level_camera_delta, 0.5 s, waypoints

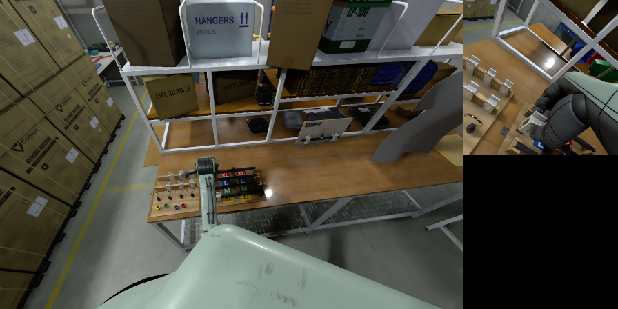R -138 734 498, -1 100 0, -13 0 99, 17, tips 19 35 148, 31 71 150, 8 71 150, -13 52 67. Base. Head -69 49. Camera 911, 0 75 66, 100 0 0

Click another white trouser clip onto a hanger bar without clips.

R560543488500500500485t502518495i498491497m499491496r500500500 B500500500
